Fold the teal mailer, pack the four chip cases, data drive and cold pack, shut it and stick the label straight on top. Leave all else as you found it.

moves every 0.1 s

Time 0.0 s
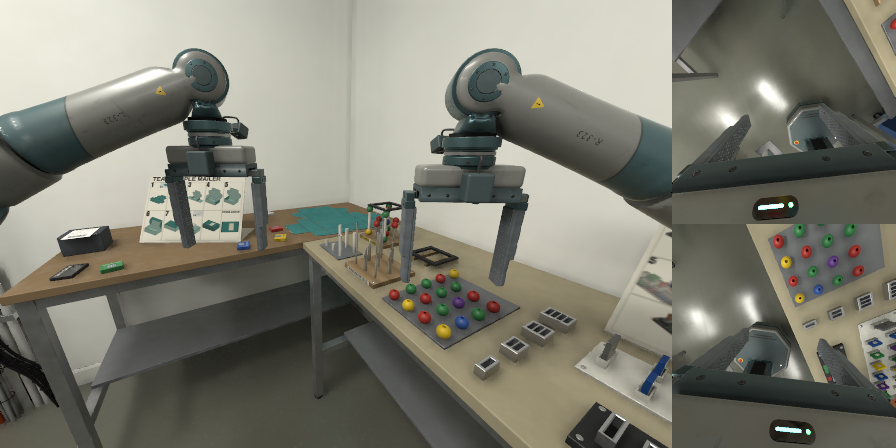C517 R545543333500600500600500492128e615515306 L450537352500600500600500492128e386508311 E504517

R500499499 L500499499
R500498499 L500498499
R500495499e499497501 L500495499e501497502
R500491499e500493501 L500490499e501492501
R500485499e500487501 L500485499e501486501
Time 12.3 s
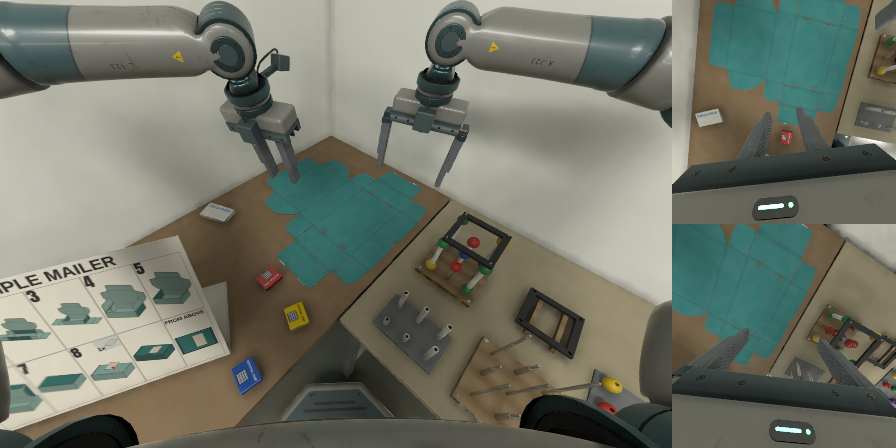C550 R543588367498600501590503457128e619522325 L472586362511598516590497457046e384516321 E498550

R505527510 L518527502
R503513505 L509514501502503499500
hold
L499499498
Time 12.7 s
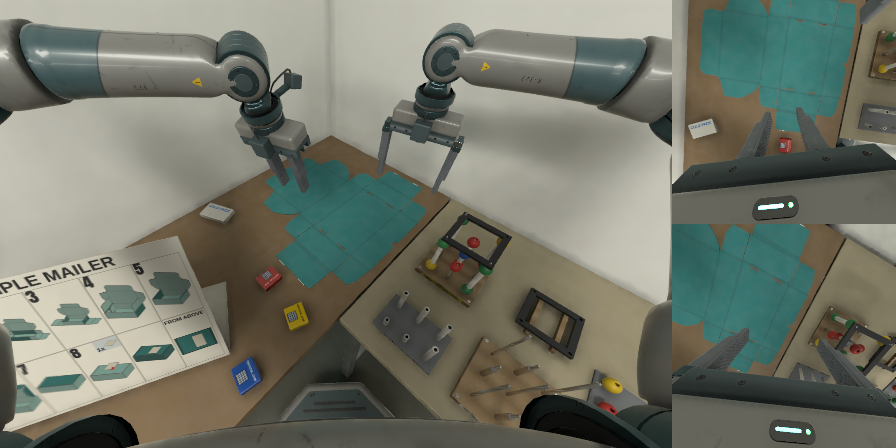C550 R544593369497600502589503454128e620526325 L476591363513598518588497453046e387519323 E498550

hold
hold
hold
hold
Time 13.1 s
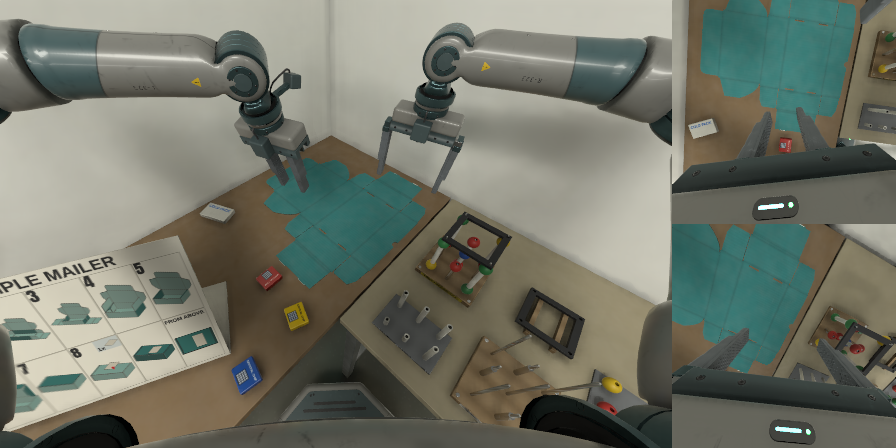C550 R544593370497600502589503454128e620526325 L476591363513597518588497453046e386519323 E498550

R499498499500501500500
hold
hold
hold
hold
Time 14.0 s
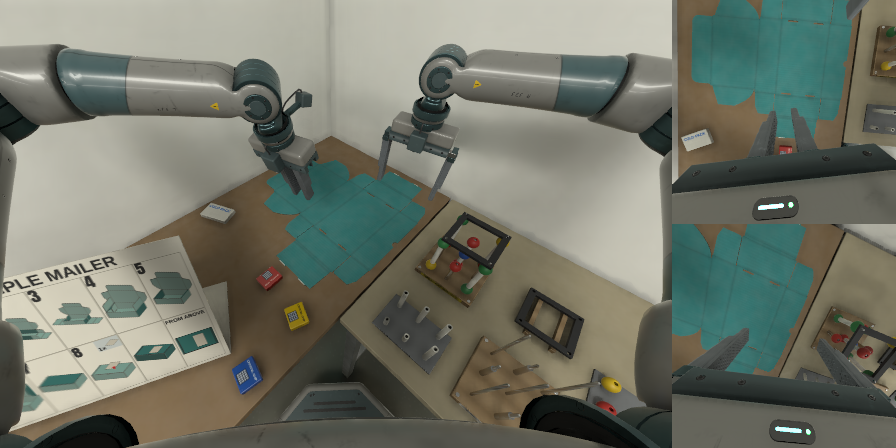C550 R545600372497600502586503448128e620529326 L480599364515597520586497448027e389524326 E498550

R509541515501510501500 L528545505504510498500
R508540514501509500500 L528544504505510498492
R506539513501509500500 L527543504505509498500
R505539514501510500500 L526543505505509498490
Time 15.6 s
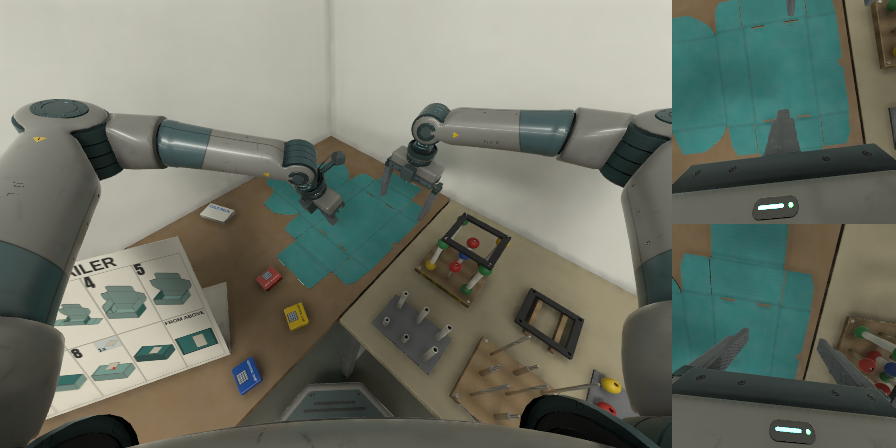C550 R550629382496600504572506430128e619545328 L498630368524594524571500430000e402544334 E498550

R499510499 L502510500
R498522501499501499500 L505521502
R498532501 L508531503
R497534502 L510533504
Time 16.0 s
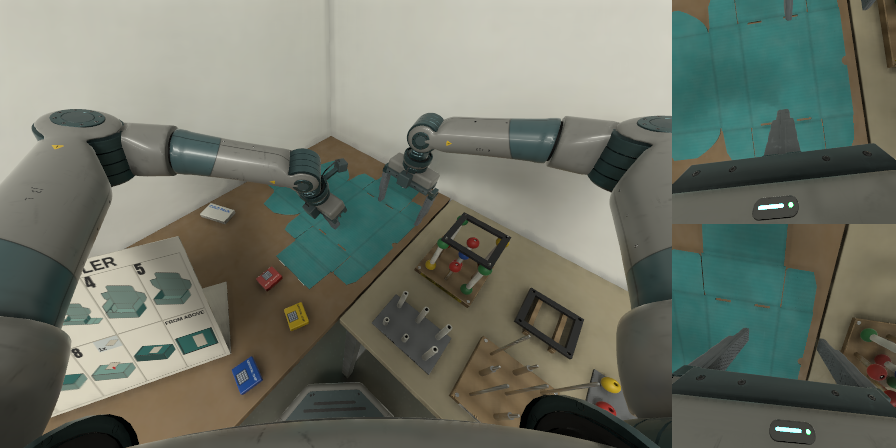C550 R549635383497600503571504430128e617548329 L500635369524594524571500430000e404548335 E498550

R499535501 L510534504
R500533501500500499500 L510532503
R501525500 L506524503
R500515500 L504515501
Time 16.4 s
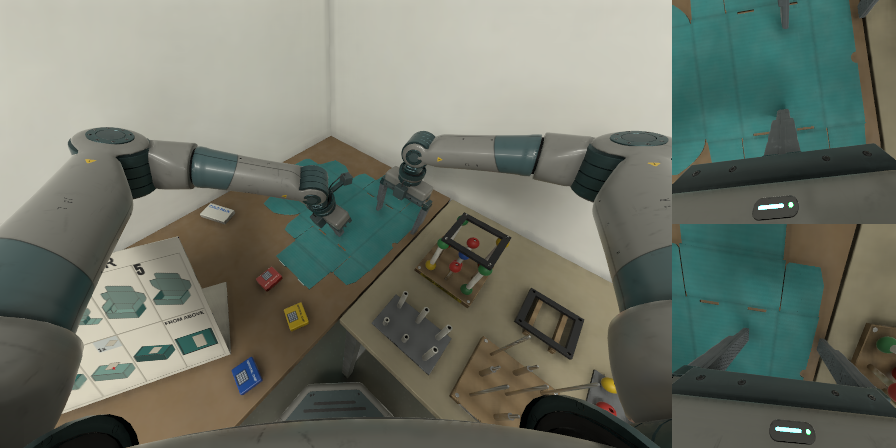C550 R549647383497600502571503430128e614554330 L503647370524594524571500430000e408556336 E498550

R500507500 L500508500
R500504499 L499505499
R500504499 L499505499
R500504500 L499507499
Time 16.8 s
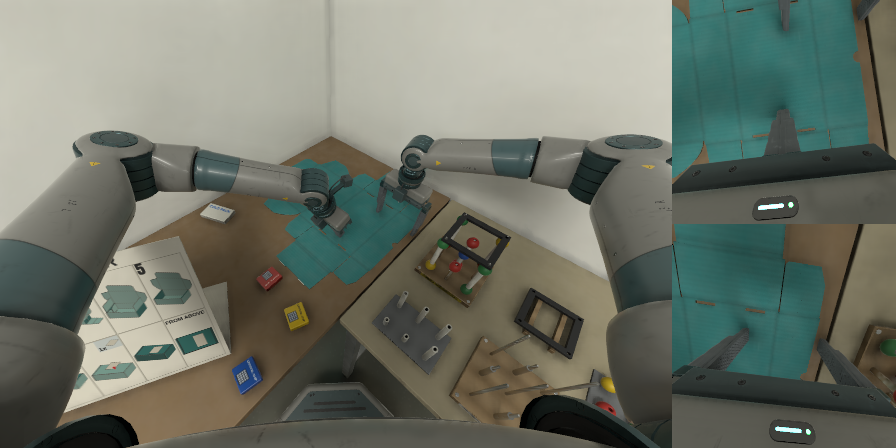C550 R550649384498600502571503430128e614556331 L504648371524594525571500430000e409557336 E498550

R500503500
hold
hold
R498500501
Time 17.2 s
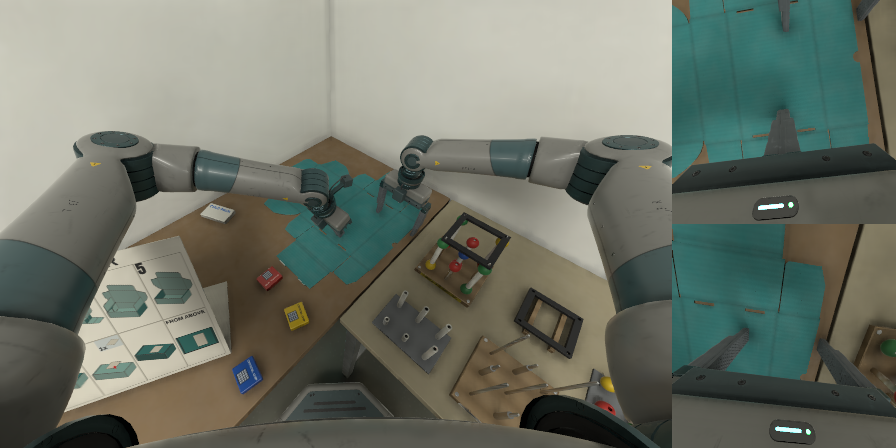C550 R550649384498600502571503430128e614556331 L504648371524594525571500430000e409558336 E498550

R497498502 L499506499
R496498504
R495498505 L499505499
R495499504
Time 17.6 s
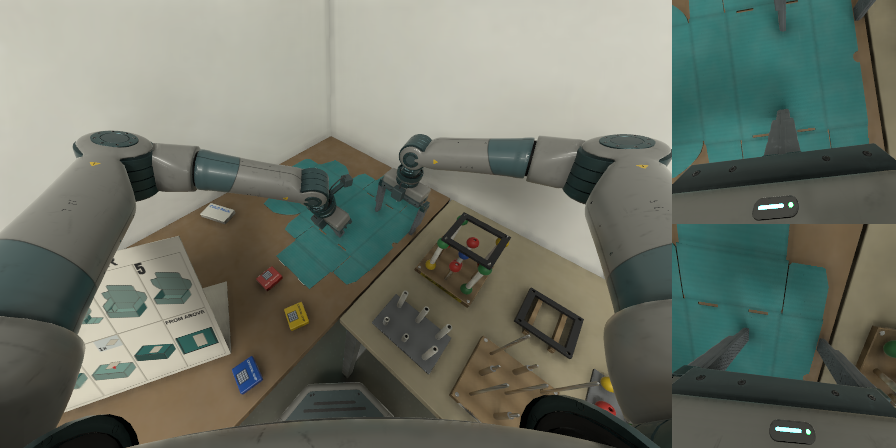C550 R549649385498600502571503430128e613556331 L504648371524594525571500430000e409557336 E498550

R495499503
hold
hold
R497496501
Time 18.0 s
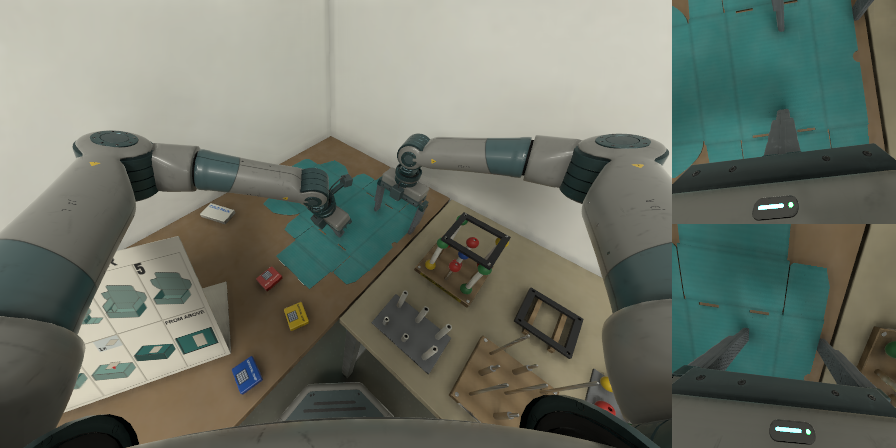C550 R548649386498600502571503430128e612556332 L503648371524594525571500430000e409557336 E498550

R497494500 L499505499500500500500
R497492500
R497491500
R498490501
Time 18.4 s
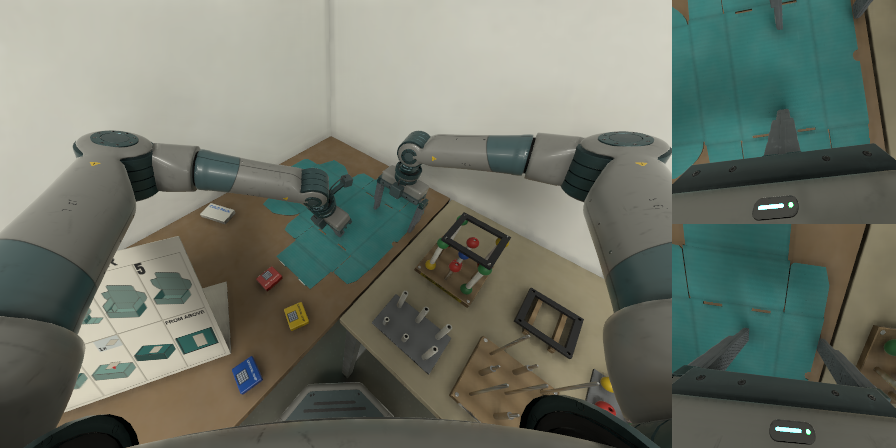C550 R548647386498600503571503430128e612555332 L504648371524594525571500430000e409557336 E498550

R500490500
R499489501
R498489502
R497488503
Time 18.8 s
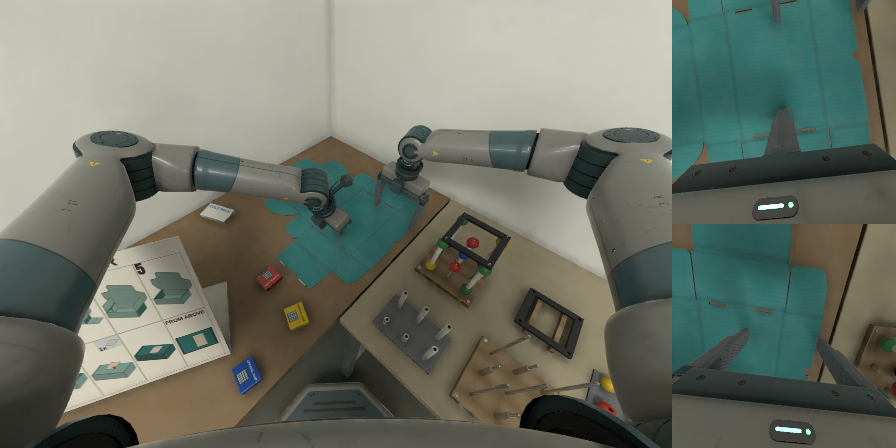C550 R547644387498600503571504430128e612554332 L504648371524594525571500430000e409557336 E498550

R496488502
R497491501
hold
hold
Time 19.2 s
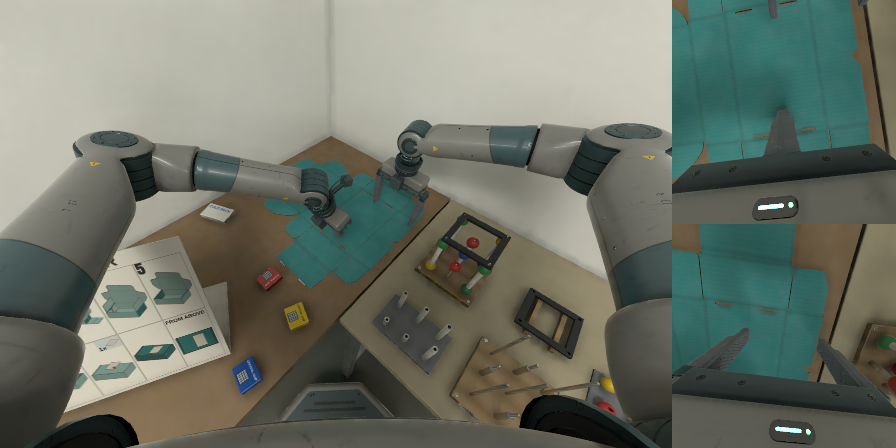C550 R547641387498600502571503430128e611552332 L504648371524594525571500430000e409557336 E498550

hold
R497502494e498499501 L498500499
R495505489 L497496500500500500525
R492507486 L494495504
R492507485500499500500 L492495508500500500534
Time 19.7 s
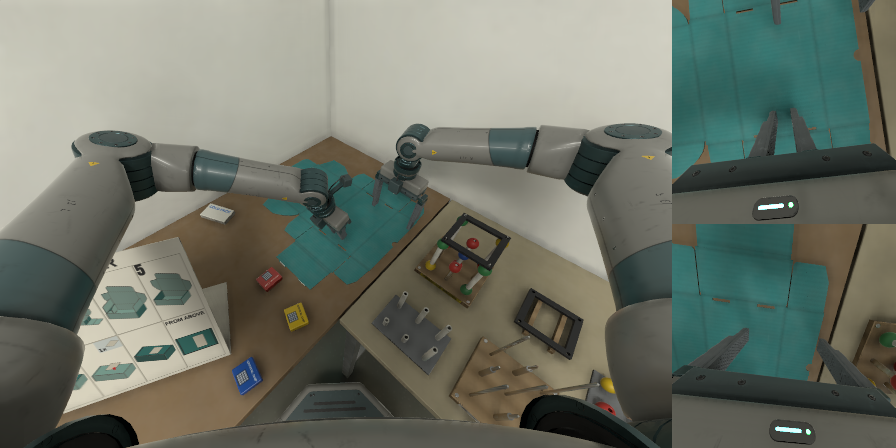C550 R545643385498600502571503430128e612552332 L503648371524594525571500430025e408557335 E498550

R491507484 L491496511
R492508483 L491497511500500500525
R492509483 L491498511
R493508485 L491499511
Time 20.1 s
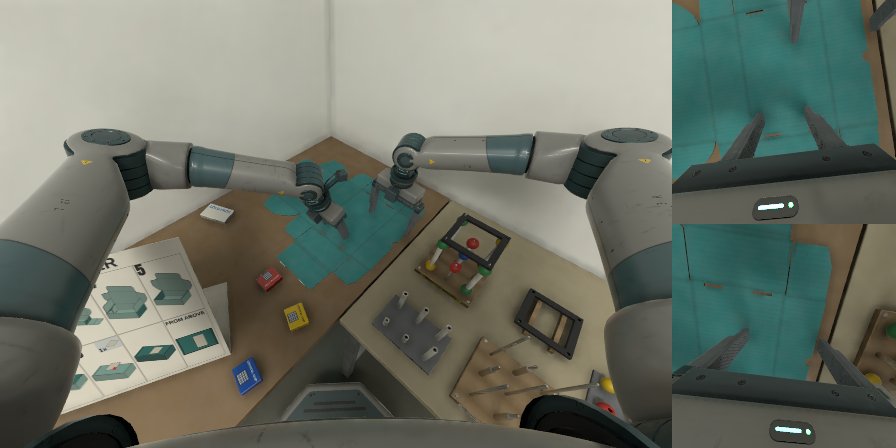C550 R543646379498600502572503430128e612554332 L500647375524594525571500430075e407556335 E498550

R494506489 L494502508
R496505494 L497504504
R498505497 L499507500
R499505499 L499507499
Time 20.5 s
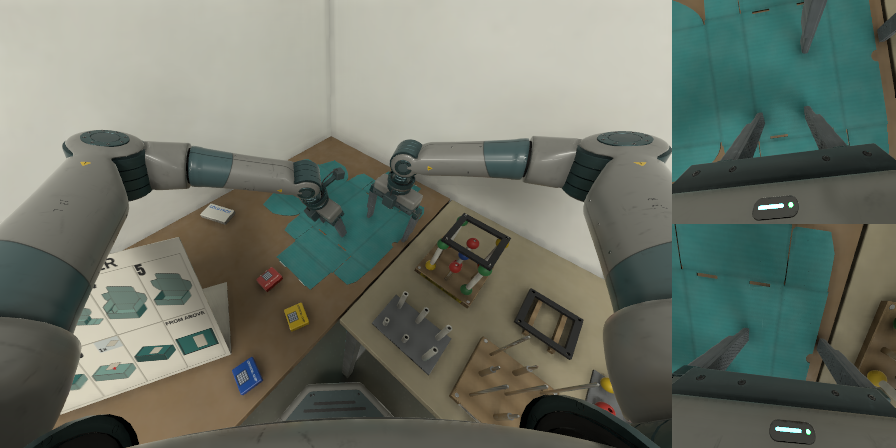C550 R541648377498600502572504430128e612555332 L499648377524594525571500430075e406557335 E498550

hold
hold
hold
R500500499
hold
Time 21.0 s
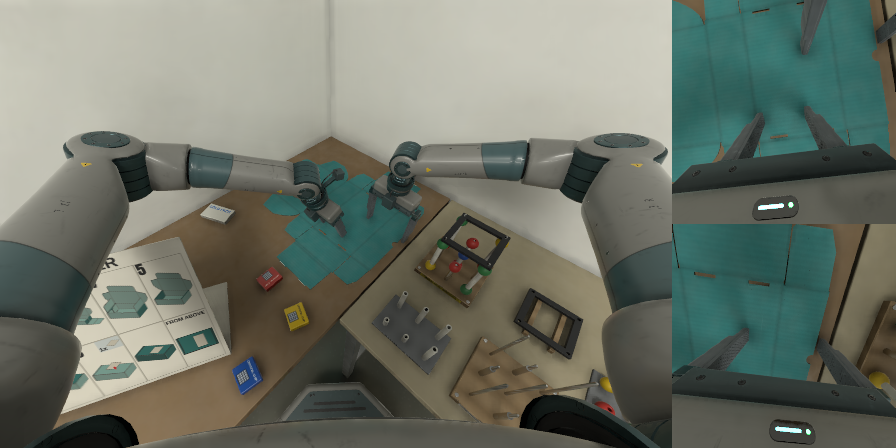C550 R541650377497600502572503430128e611556332 L499649378524594525571500430075e406557335 E498550

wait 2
R497499502
R495499504
R493499505
R494499505
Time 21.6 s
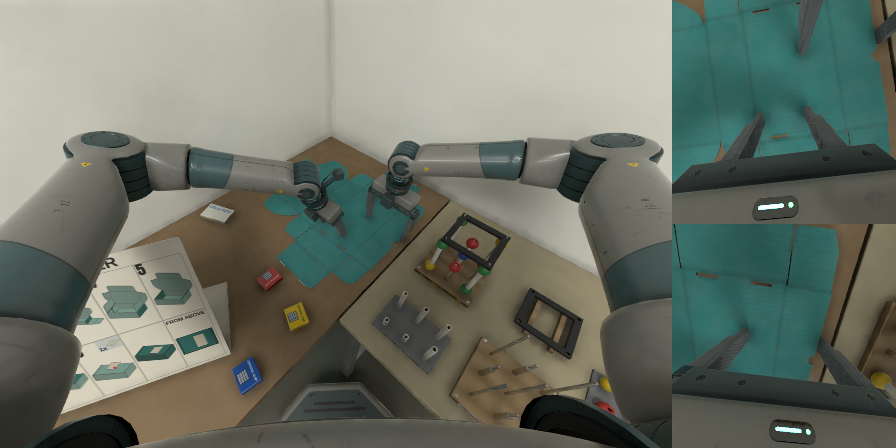C550 R540650378498600502572503430128e610556333 L499649378524594525571500430075e406557335 E498550

hold
hold
R496497501
R496495501
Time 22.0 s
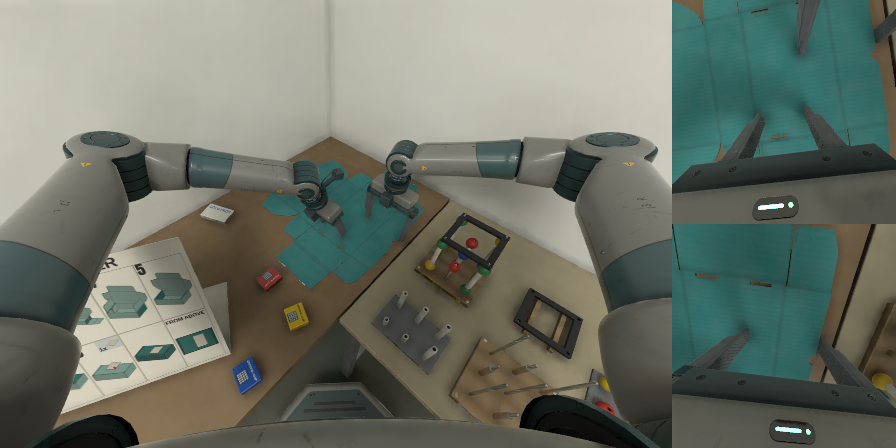C550 R540650379498600502572503431128e609556333 L498649378524594525572500430074e406557335 E498550

R496492501
R496491501
R496489501
R496489501500500501500
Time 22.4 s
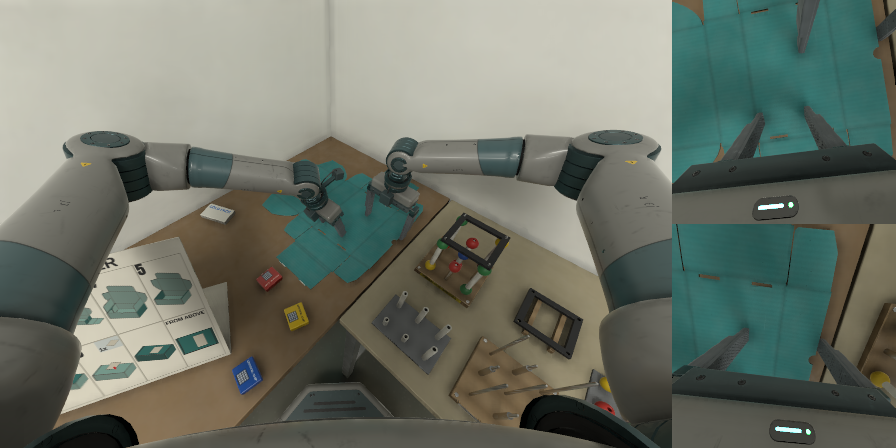C550 R540648379498600502572503431128e609555333 L498649378524594525572500430074e406557335 E498550

R495487501
R495486502
R494485502
R494485503
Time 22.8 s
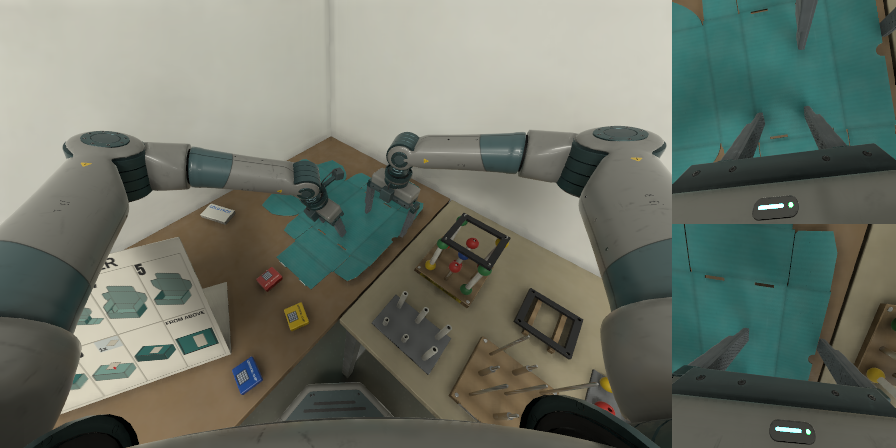C550 R540645379498600502573503431128e609553333 L498649378524594525572500430075e406557335 E498550

R495489502
L500505498
hold
hold
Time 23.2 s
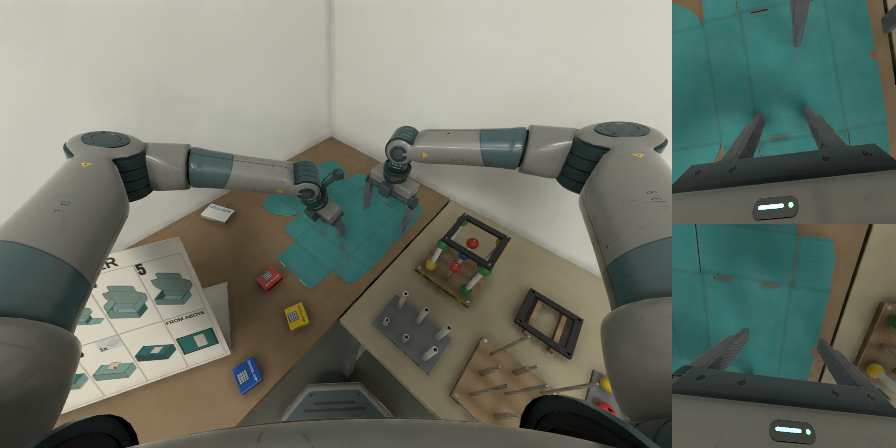C550 R538642380497600502572503431128e609552334 L499649378524594525572500430075e406557335 E498550

R503505496
R505511493501500500500
R508517491 L500506498
R508517491
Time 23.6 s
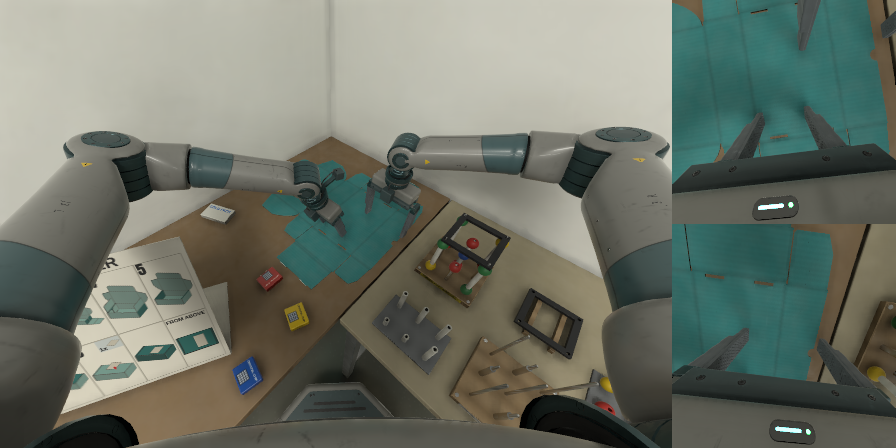C550 R540645379498600503572504431128e610554333 L499649378524594525572500430075e406557335 E498550

R506513494
R503509497
R501507498
R500507499 L500507498
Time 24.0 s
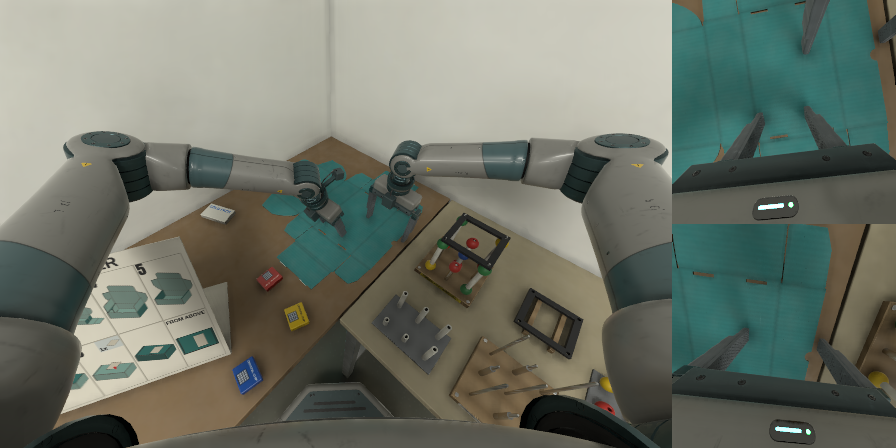C550 R541649377497600503572504431128e612556332 L498649378524594525572500430075e406557335 E498550

R500507499
R500506500
Re499502501
hold
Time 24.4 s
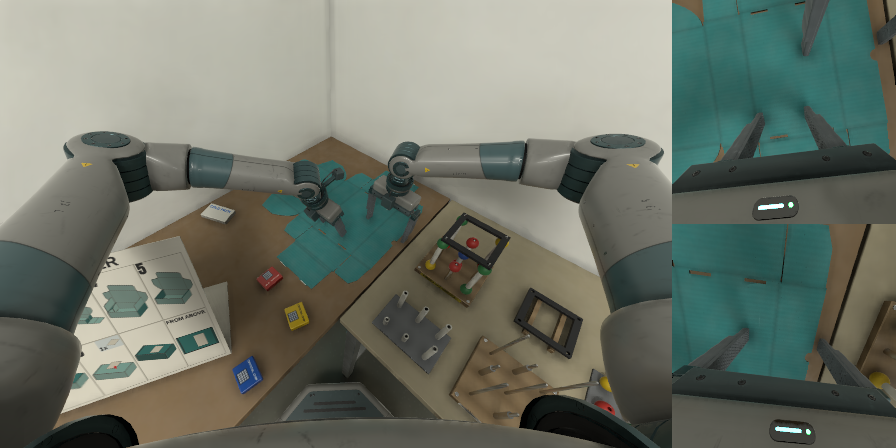C550 R541649378498600502572502431128e611556333 L499648379524594525572500430075e406557336 E498550

hold
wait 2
R499504501 L501509498
R497504503 L500510498
R496503504
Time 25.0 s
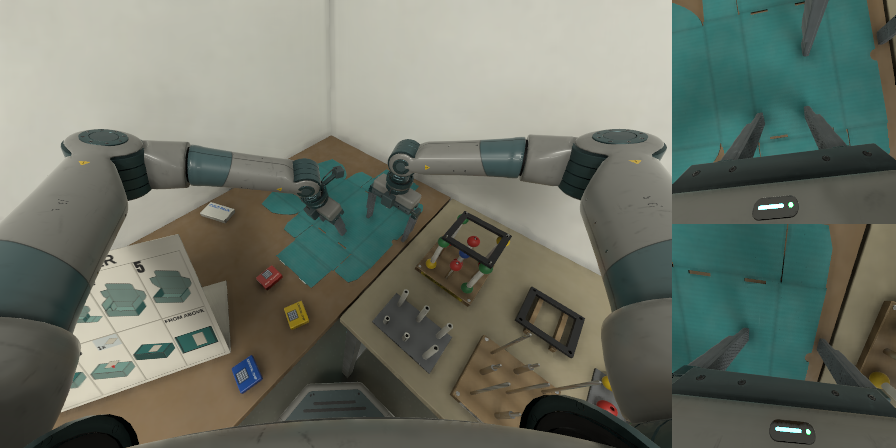C550 R541648378499600502572502431128e610555333 L499647379524594525572500430075e406556336 E498550

R494503505
R493503506
R493503506
R493503506
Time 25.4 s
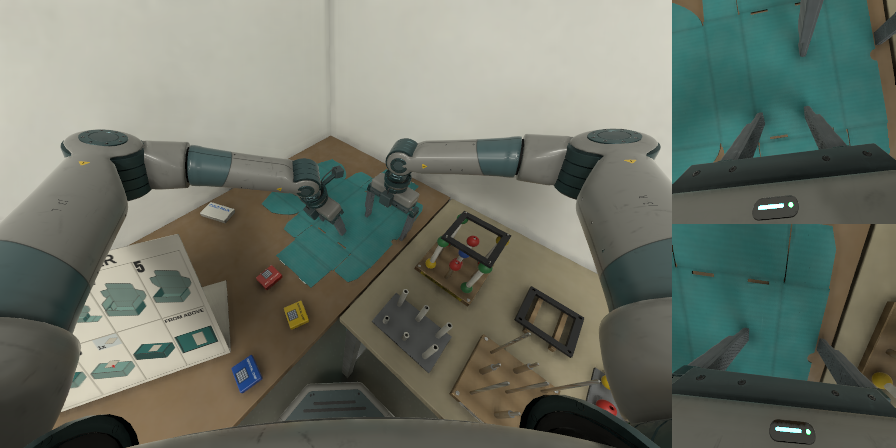C550 R540648379498600502572502431128e609555334 L498647379524594525572500430075e406557336 E498550

R494503505
R495503505502500502500
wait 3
R495500504
R495498504
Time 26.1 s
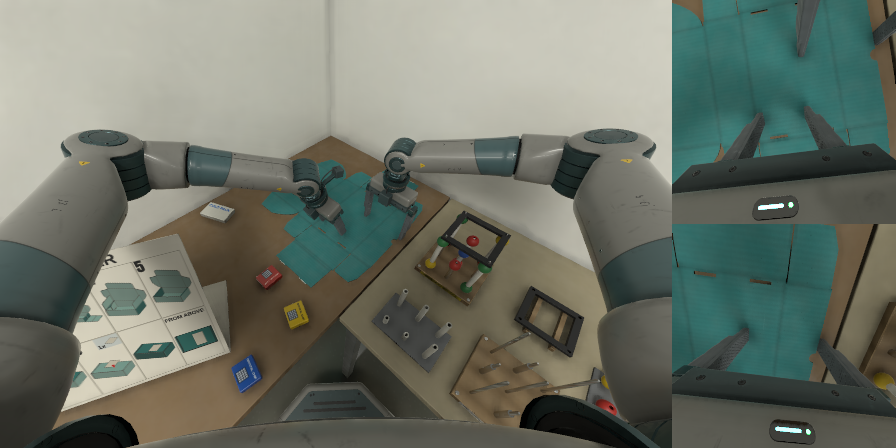C550 R539648380499600501572502431128e608555335 L498647379524594525572500431075e406557336 E498550

R495494504
R495491504
R495488503
R494486503
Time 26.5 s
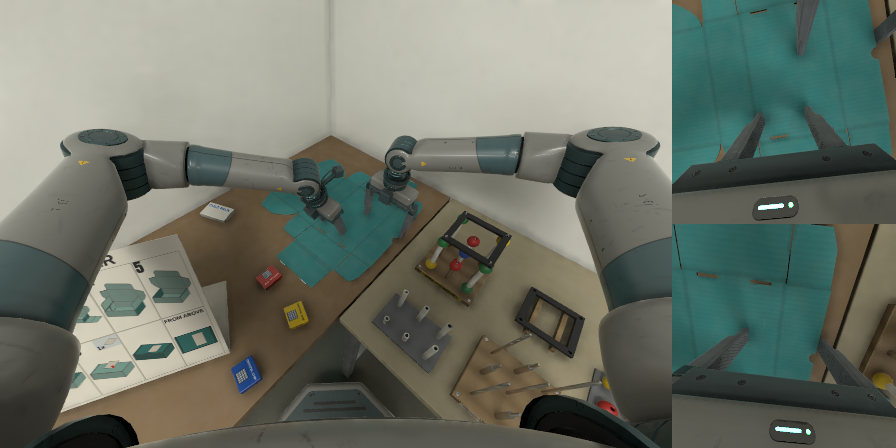C550 R539647380498600502573503431128e608554334 L498647379524594525572500431075e406556336 E498550

R494485503
R493485504
R492486504
R492486505
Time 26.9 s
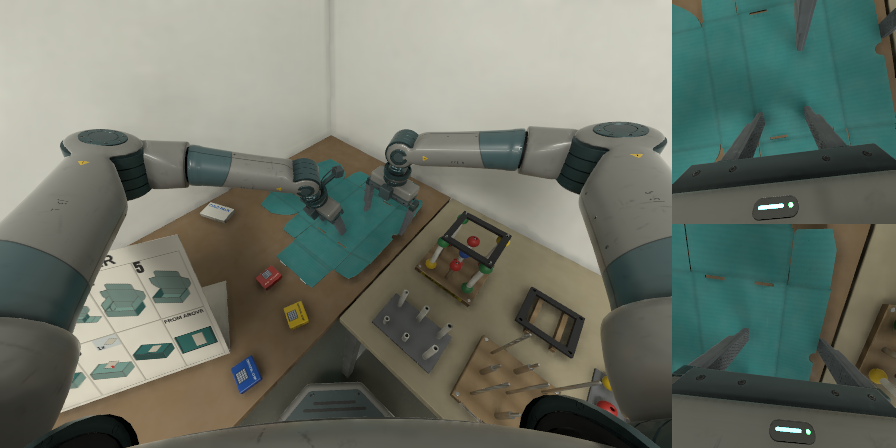C550 R539643381498600503573503432128e608552334 L498647379524594525572500431075e406556336 E498550

hold
hold
hold
R499499500
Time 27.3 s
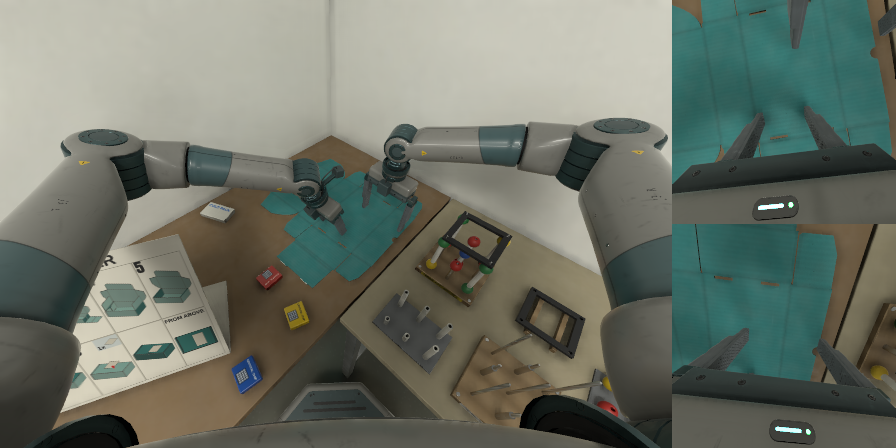C550 R537640382497600503573504431128e608551335 L499647379524594526572500431075e406556336 E498550

hold
hold
hold
R507504496501498502500
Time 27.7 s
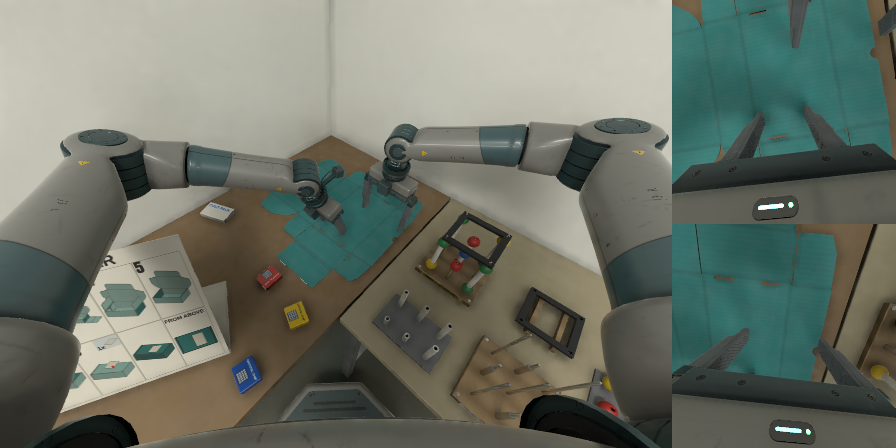C550 R537640382497600503572504431128e608551335 L498647379524594526572500431075e406556336 E498550

R512509494503497504500
R514513492505497505500
R509512494505499506500
R504511496e512506492
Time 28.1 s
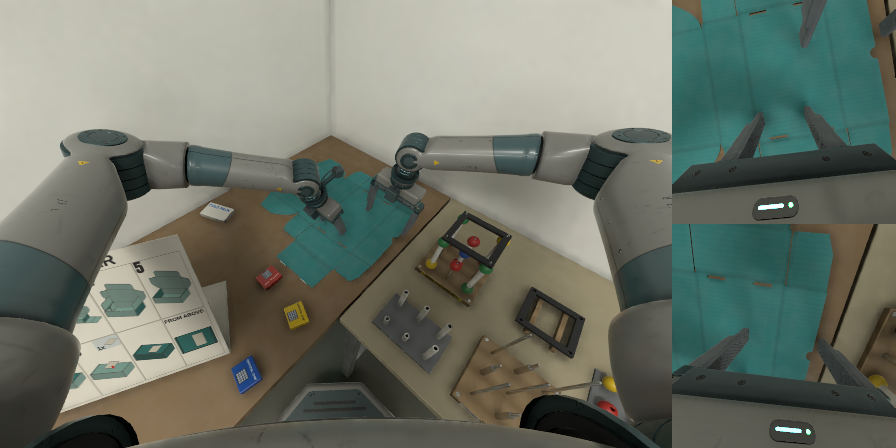C550 R541644380492599508574511434128e615553330 L498647379524594526572500431075e406556335 E498550

R501509498502500503500
R499506500
R499504500
R497502501
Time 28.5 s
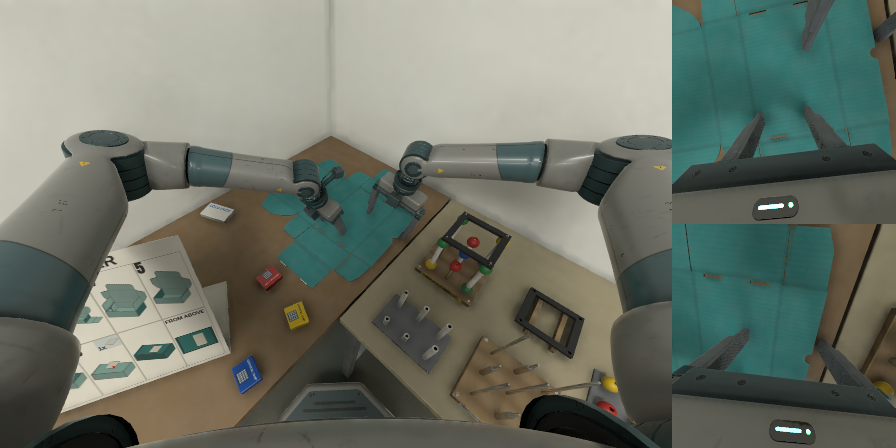C550 R541647379489599509574514434128e617555329 L498648379524594526572500431075e406557336 E498550

R496502503
R494502505500500500500
R493501506
R494497505502500502500
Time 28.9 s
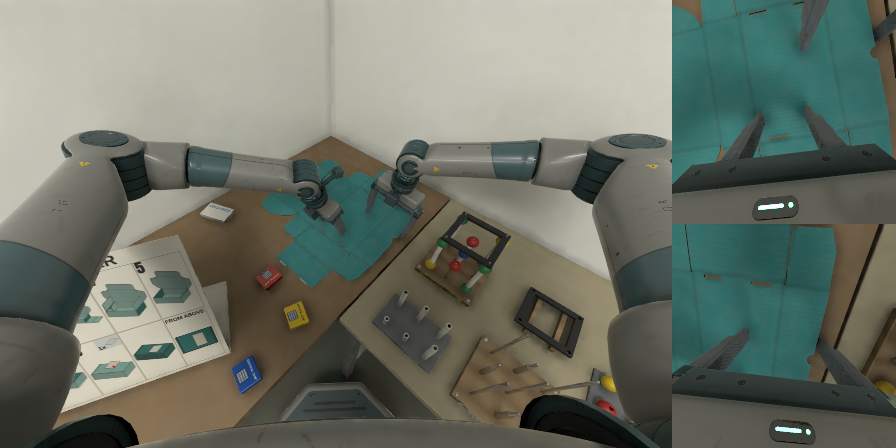C550 R540647381491599508574512433128e615555331 L498648379524594526572500431075e406557336 E498550

R496493504504500504500
R497487503506500507500
R497482502508500508500
R496480502509500509500 L501510496
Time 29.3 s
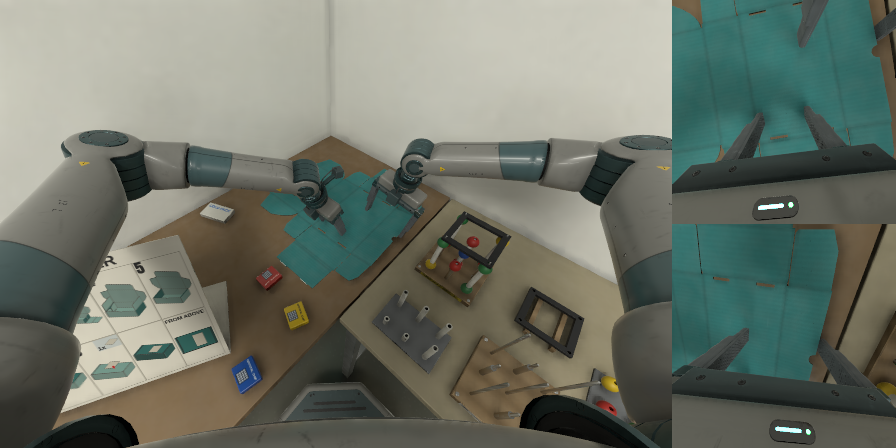C550 R539645381487598512573518434128e618555328 L498648379524594526572500431074e406557336 E498550

R496479502508500509500
R494480503506499507500
R493482505
R491483506
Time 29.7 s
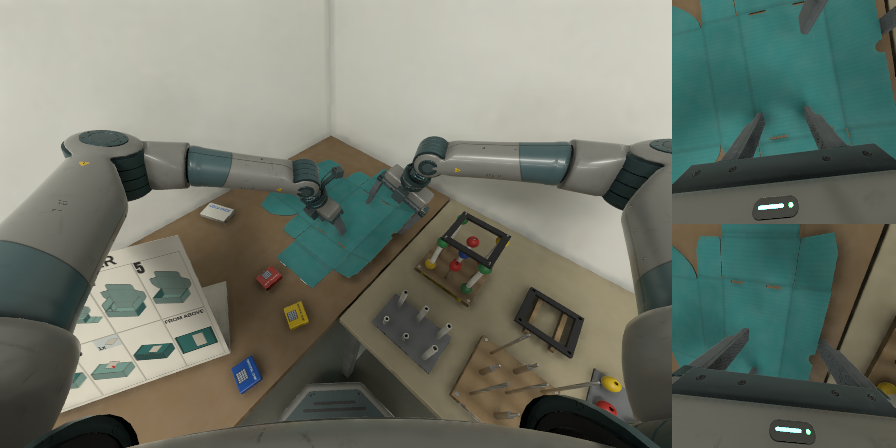C550 R539638381478596520571530436128e624554325 L498648379524594526572500431074e406557336 E498550

R490483507
R489483509
R489484510
R491488508
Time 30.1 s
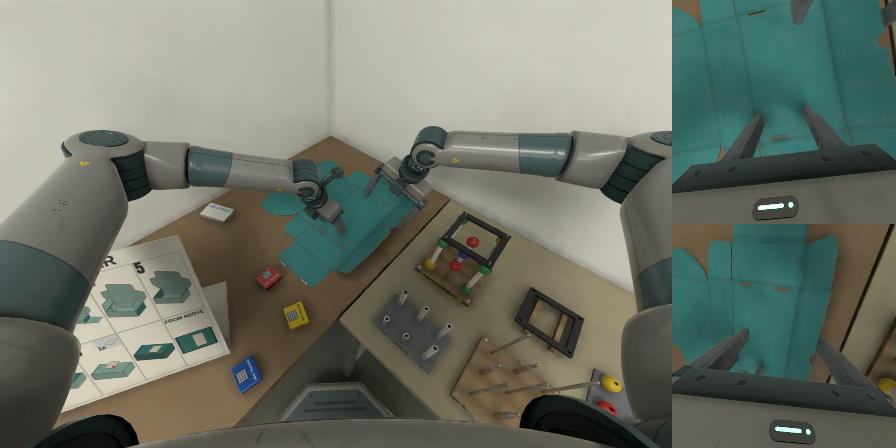C550 R537633384478596519572529436128e622551326 L498648379524594526572501431074e406557336 E498550

hold
R496497503
hold
hold
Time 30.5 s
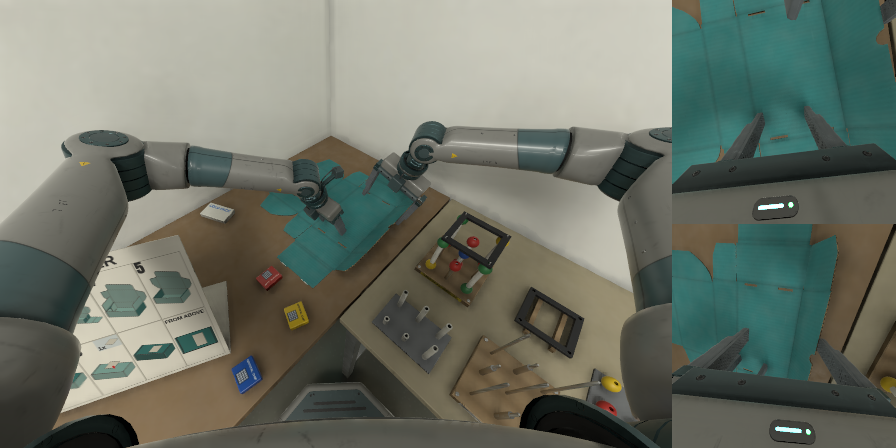C550 R536632384478596519571529436128e621551327 L498648379524594526572500431074e406557336 E498550

R494495504
R491492506501499501500
R488489509
R487490511
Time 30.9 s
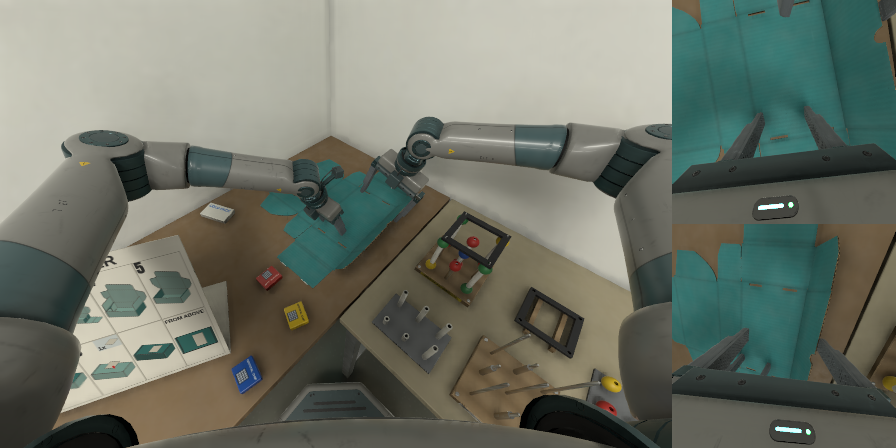C550 R534630386478596519572529437128e620550328 L498648379524594526572500431074e406557336 E498550

R486493512
R485496514
R484499515e484499510
R484500515
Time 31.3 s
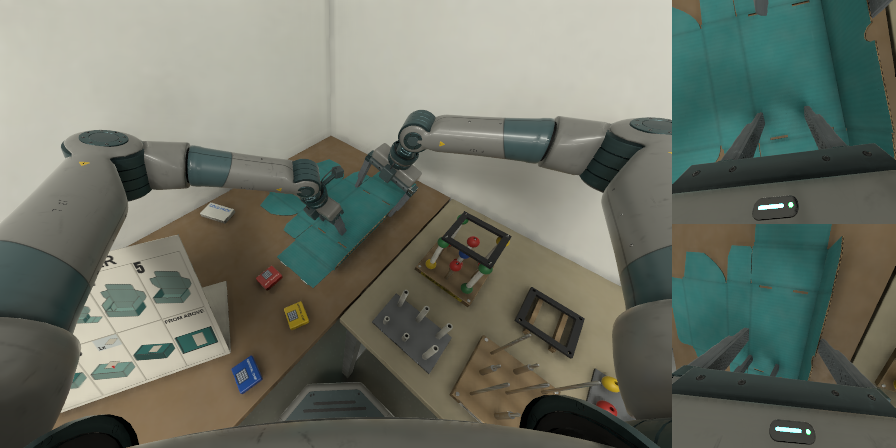C550 R530628390478596519572529437128e615549331 L498647379524594526572500431074e406557336 E498550

R484500515
R484502514
R485503515
R486504513
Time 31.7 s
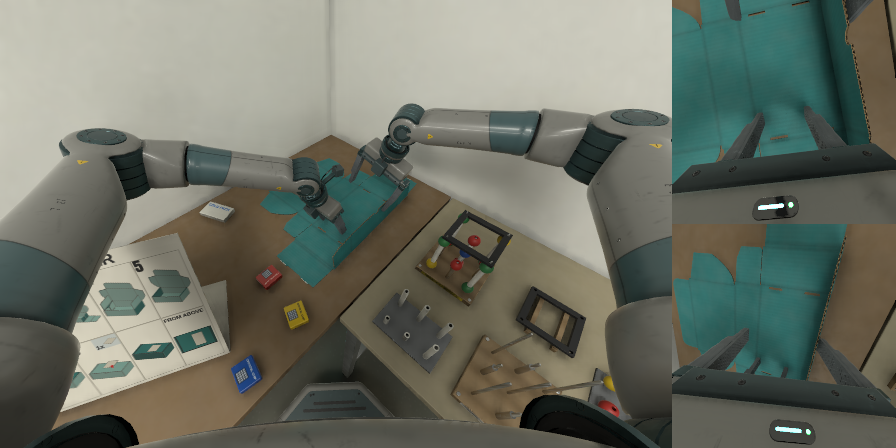C550 R525627395478596519572529437128e609548334 L498646379524593526572500431074e406556336 E498550

R490503509
R495502504
R503500497
R509499492
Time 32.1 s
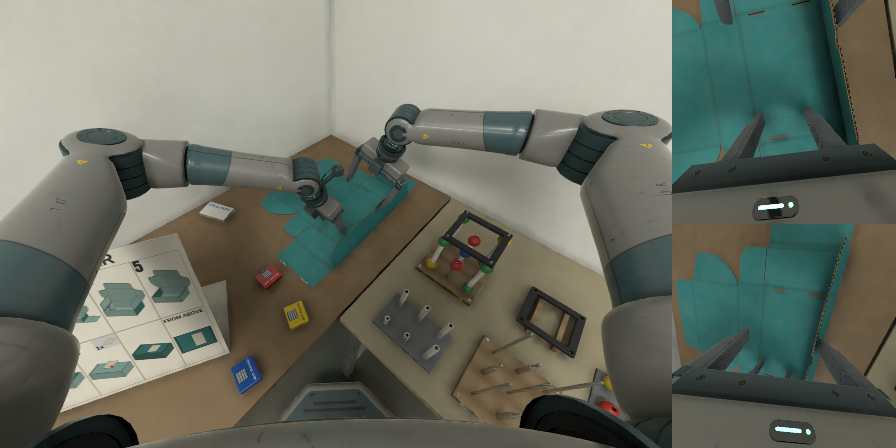C550 R524628396478596519572529437128e607548335 L499646379524594526572500431074e406556335 E498550

R514499487
R516501484501500501500
R516503483
R515504484
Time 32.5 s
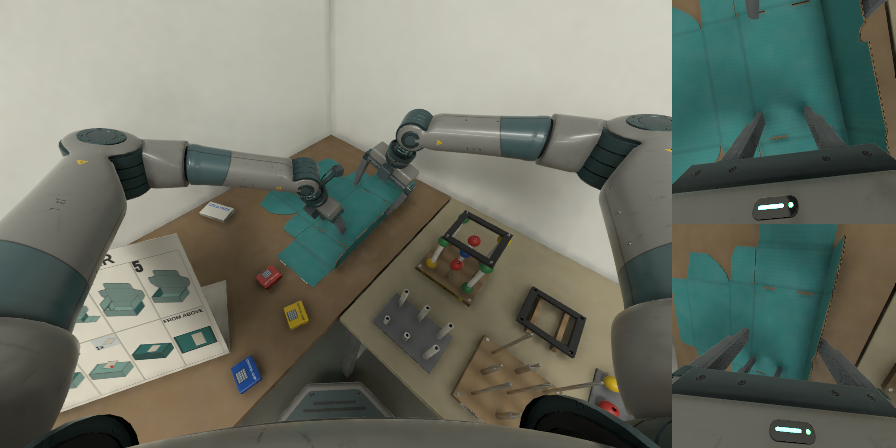C550 R529628391477595520572530437128e614548332 L498646379524594526572500431074e406556335 E498550

R510503489
R505501494
hold
hold
hold
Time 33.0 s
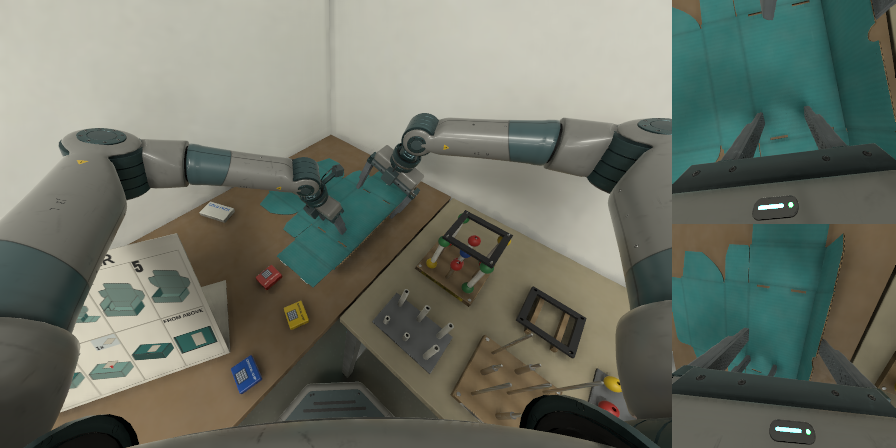C550 R531629388477595520572531437128e617549330 L498646379524594526572500431074e406556335 E498550

R504503495
R507506492
R511510489
R510510489
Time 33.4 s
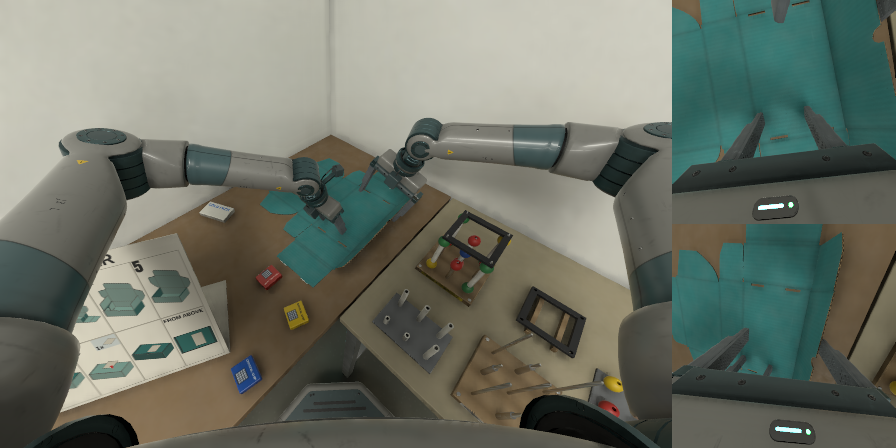C550 R533631387477595520572531437128e619549328 L498646379524594526572500431074e406556335 E498550

R507508492
R504504496
hold
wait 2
L499502497
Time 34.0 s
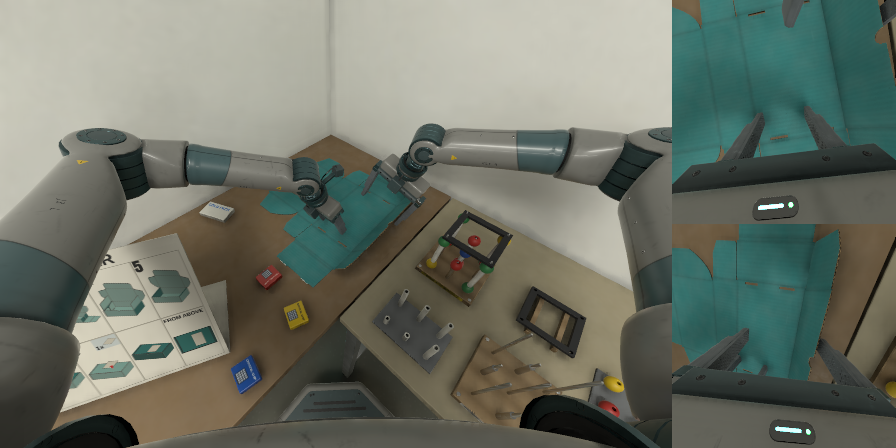C550 R535633385477595520572531437128e621551327 L498646379524594526572500431074e406556335 E498550

L497496498499501501483
L494494502
L491493506500501501465
R499498498 L489494509
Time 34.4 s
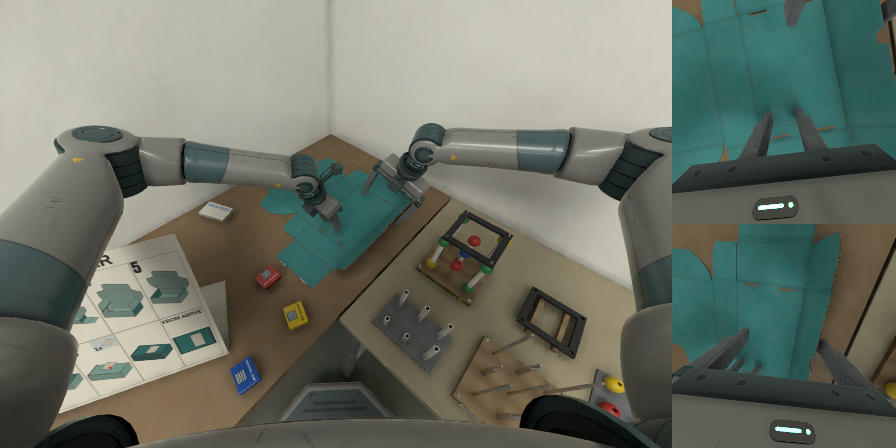C550 R535633384477595520572531437128e621550326 L497645378524594525572500430043e405554335 E498550

L489497509
L492502506
R499499500 L496506503
R495495503 L498510500
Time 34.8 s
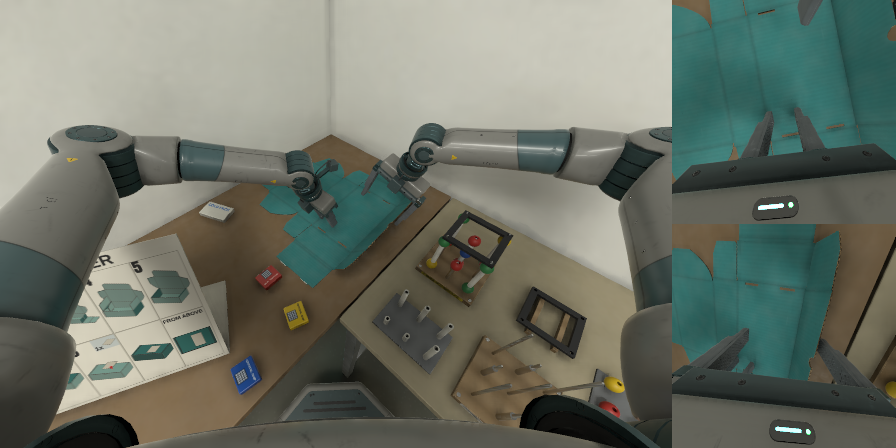C550 R535633384477595520572531437128e621550326 L494645382523594525571501430040e404554334 E498550

R491490507 L500510499
R487486512 L500508499
R484487515
R481492518498500498500
